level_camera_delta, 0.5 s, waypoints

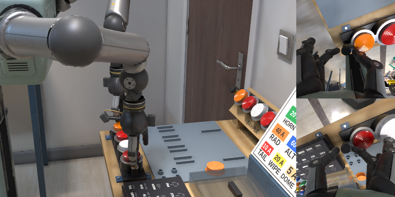R -35 569 988, 0 100 0, 10 0 100, 29, tips 0 -24 145, 23 92 137, 0 22 147, -23 88 140. L -98 569 1286, 0 100 0, -21 0 -98, 30, tips 0 26 145, 23 -79 145, 0 -22 147, -23 -79 144. Base. Camera 646, 0 37 93, 100 -1 0

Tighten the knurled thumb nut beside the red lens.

R499501499500376500501t500500500i500510491m500500500r500514490 L498501500500374500499t500499500i500478486m500500500r500479487 B500500500
